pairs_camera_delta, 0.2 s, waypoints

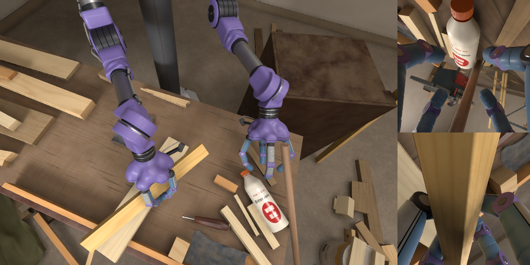R -126 205 607, 10 80 59, -14 60 -79, 6, tips 0 -12 176, 12 1 175, 0 14 175, -13 0 176. L 233 121 653, 5 95 31, 17 -31 94, 79, tips 0 49 179, 48 0 179, 0 -49 179, -48 0 179. Camera 1500, 3 -43 -90

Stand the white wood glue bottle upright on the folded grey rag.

R: position x=+0 y=-1 z=-1 rotation rx=+0.0 ry=-0.1 rz=+0.1 grip=+6 thumb thumb_x=+0 thumb_y=-2 thumb_z=+1 index index_x=+4 index_y=+0 index_z=+2 middle middle_x=-1 middle_y=+4 middle_z=+2 ring ring_x=-2 ring_y=+1 ring_z=+1 | L: position x=+0 y=+0 z=+0 grip=-1 thumb thumb_x=+0 thumb_y=+0 thumb_z=+0 index index_x=+1 index_y=+0 index_z=+0 middle middle_x=+0 middle_y=+0 middle_z=+0 ring ring_x=-1 ring_y=+0 ring_z=+0
